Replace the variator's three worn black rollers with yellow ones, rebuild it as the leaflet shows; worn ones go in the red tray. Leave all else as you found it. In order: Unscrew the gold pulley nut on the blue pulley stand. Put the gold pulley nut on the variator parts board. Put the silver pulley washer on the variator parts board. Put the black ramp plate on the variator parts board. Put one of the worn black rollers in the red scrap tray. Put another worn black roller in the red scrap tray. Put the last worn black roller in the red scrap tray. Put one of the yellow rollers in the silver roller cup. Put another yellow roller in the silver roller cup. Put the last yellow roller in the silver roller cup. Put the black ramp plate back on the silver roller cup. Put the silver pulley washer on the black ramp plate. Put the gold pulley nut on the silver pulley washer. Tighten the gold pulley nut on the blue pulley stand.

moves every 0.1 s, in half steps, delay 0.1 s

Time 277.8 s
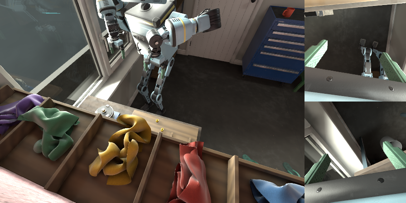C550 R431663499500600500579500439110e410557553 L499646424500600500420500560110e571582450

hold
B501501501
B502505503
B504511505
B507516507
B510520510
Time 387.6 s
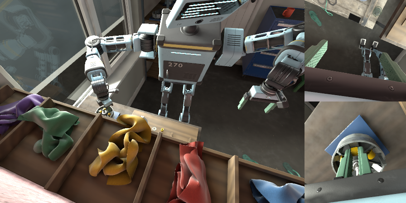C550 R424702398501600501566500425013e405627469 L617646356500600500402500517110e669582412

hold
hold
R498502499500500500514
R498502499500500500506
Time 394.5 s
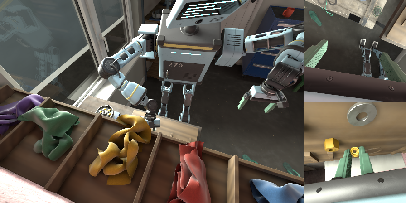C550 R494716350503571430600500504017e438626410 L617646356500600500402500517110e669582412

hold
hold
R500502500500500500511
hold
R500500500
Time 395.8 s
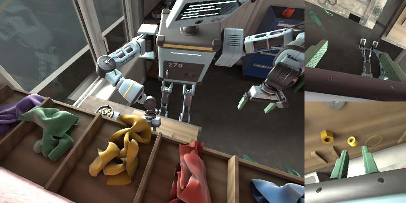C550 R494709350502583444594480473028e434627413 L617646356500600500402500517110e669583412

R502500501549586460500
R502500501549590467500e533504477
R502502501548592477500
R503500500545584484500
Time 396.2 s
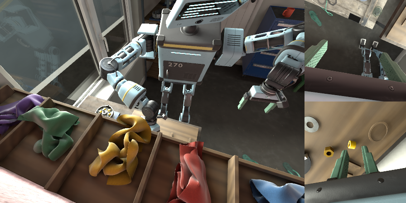C550 R494709349500597476548479415028e439627410 L616646356500600500402500517110e669582412

R503502502537570491500
R502498501524546498500
R500500500510520500500
R500500500
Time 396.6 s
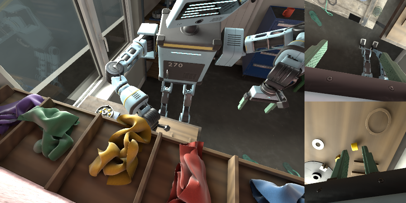C550 R494709349500600500505500400028e447630405 L617646356500600500402500517110e669582412

R499500502
hold
R498508499500500500500
R498520499500504500500
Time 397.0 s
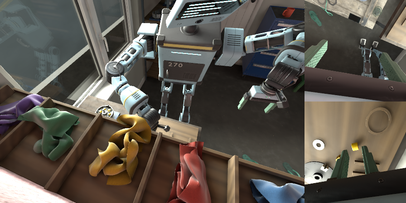C550 R494709350500600500504500400028e447630405 L617646356500600500402500517110e669582412

R499530502500506500500
R497532500500506500500
R498524499500506500500
R500512500
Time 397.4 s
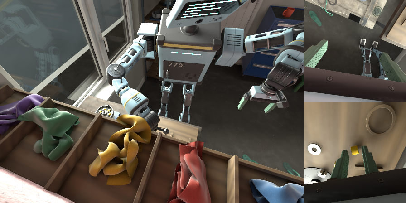C550 R494715350500600500500500400028e448633405 L617646356500600500402500517110e669582412

hold
hold
R500500500500500500482
hold
hold
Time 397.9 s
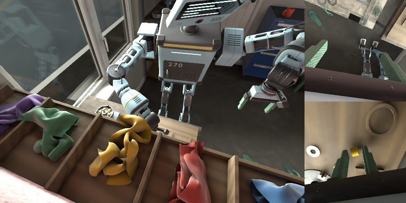C550 R494716350500600500499500400021e448634405 L617646356500600500402500517110e669582412

hold
R500484500
R500458500
R500430500
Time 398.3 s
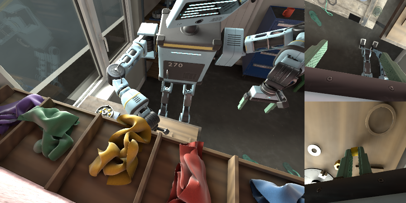C550 R494713349500600500499500400013e448633405 L617646356500600500402500517110e669582412

R500408503e486446505
R499398502e488442506
R500402500e492448507
R492422504500504500500
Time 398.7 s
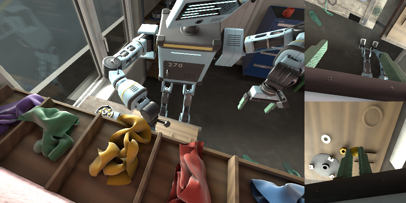C550 R494693350500600500499500400013e445623406 L617646356500600500402500517110e669582412

R479456511500510500500
R454482520500524500500
R424494532500538500500
R407498542501548498500
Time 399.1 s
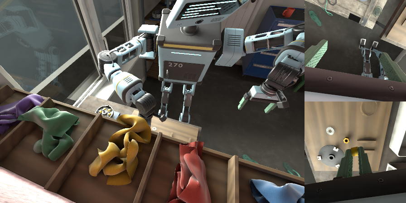C550 R487685353500600499486499401013e440617410 L617646356500600500402500517110e669582412

R402500545501552498500
R402502545502552501500e438492566
R400500544502550501500
R400498544500550500500
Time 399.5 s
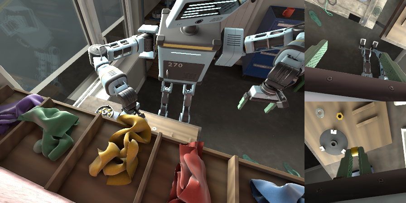C550 R466684363500600500450500414013e425616424 L616646356500600500402500517110e669582412

R400502547503552500500
R402500545502552501500
R402500545500552500500
R400500544500552500500
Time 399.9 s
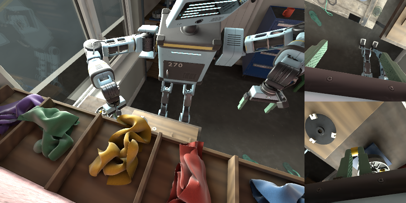C550 R444685373500600500420500440013e414617440 L617646356500600500402500517110e669582412

R400500544502550501500
R410500541502546501500
R425502535500538500500e486500547
R449520524500526500500e492500529
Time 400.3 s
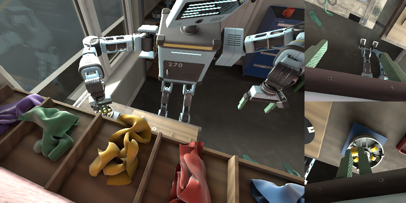C550 R424685383500600501404501472013e408620455 L616646356500600500402500517110e669582412

R477546510500512500500e498510506
R493566502e501516493
R500570500e501520488
R501552498
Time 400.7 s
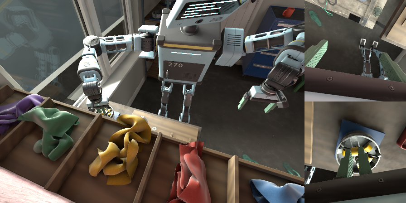C550 R419695385501600501402501480013e407621458 L617646356500600500402500517110e669582412

R500522500
R500504500
hold
hold
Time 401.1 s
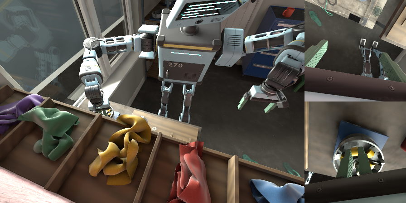C550 R419700385501600500402501480013e407624457 L617646356500600500402500517110e669582412

R500500503
R499500504
R499500504
R499502502
R500504500
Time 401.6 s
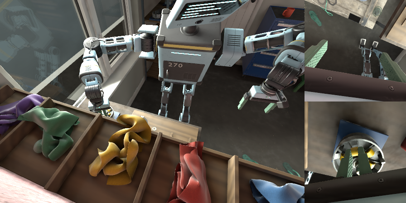C550 R419700386501600500402501480013e407624458 L617646356500600500402500517110e669582412

R500506500
R500508500
R500510500
R500510500
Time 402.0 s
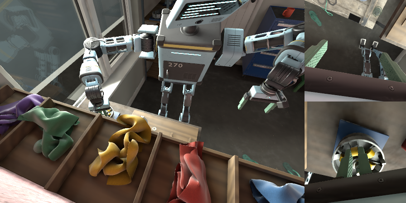C550 R419701386501600500402501480013e407624458 L617646356500600500402500517110e669582412

R500508500
hold
hold
hold
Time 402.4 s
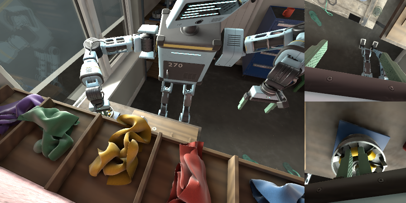C550 R419703386501600500402501480013e407625457 L617646356500600500402500517110e669582412

R500500500500500500514
R500500500500500500506
hold
hold
hold
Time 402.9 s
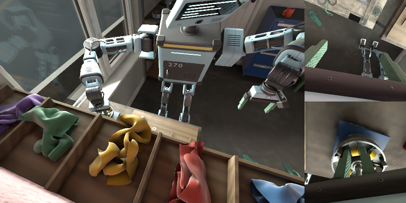C550 R419703386501600500402501480019e407625457 L617646356500600500402500517110e669582412

hold
R500494500
R500484500
R500468500
R500452500
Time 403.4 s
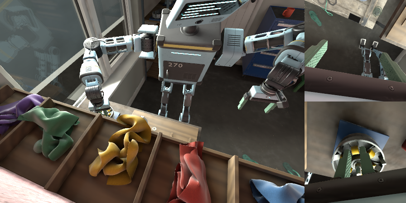C550 R419701386501600500402501480019e407624458 L617646356500600500402500517110e669582412

R499448504500508500500
R496460512500524500500
R491472518500540500500
R489476524502554501500
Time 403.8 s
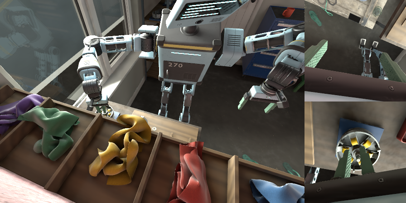C550 R418691387500600500400500492019e406622461 L617646356500600500402500517110e669582412

R490482520502550501500
R494494511
R500500503500506500500
hold
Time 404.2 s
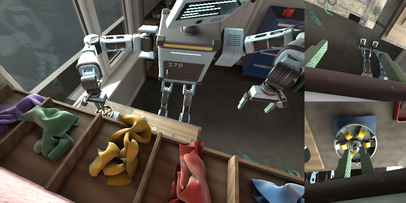C550 R417688391500600500402500519019e405622465 L617646356500600500402500517110e669582412

R500500500
R512500497501500498522
R538498494e503490482
R565506488
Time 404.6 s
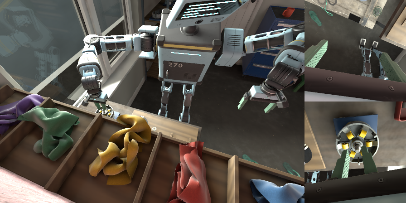C550 R419688390500600501402500520033e405622465 L616646356500600500402500517110e669582412

R588520485
R599536483
R600538482
R602538483497500500500e522500433
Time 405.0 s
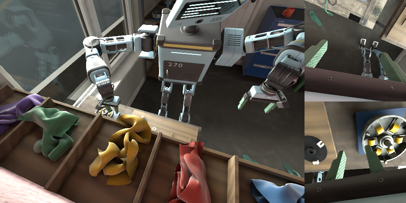C550 R438693387500600501402500520041e407622456 L617646356500600500402500517110e669582412

R603538481e527500430
R602538483e532506426
R603538481e539510424
R592538486e540514429
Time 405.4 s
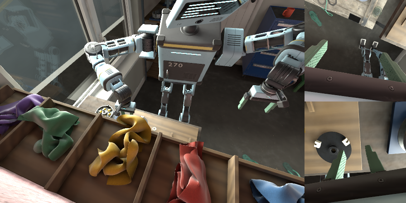C550 R460702383499600500402500520041e413622441 L617646356500600500402500517110e669582412

R575526485
R549520492
R522506497
hold
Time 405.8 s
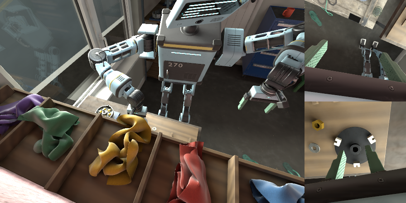C550 R474707380500600500402500520041e420625428 L617646356500600500402500517110e669582412

hold
hold
R501516508
R502532517501502498500
